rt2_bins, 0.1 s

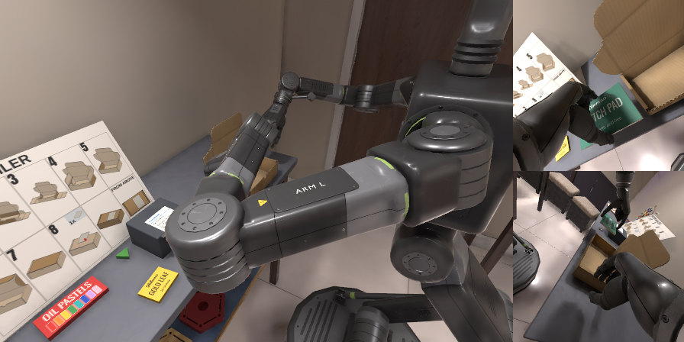R 472 -195 899, 0 14 -99, 2 99 14, 29, tips 15 25 124, 21 69 125, 4 69 125, -13 70 122, -27 72 109. L 456 141 912, 0 0 -100, -100 0 0, 57, tips 15 2 125, 15 -95 126, 6 -45 62, -10 -43 56, -22 -42 51. Base. Camera 97 631 1364, 40 -74 -55, -88 -48 1

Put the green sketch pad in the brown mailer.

0 128 128 128 128 128 128 178 128 128 128 128 128 128 128 128 128 128 128 128 128 128 128 129 114 127 128 128 128 143 128 128 128 128 128 128 128 128 128 128 128 128 128 128 128 128 128 128
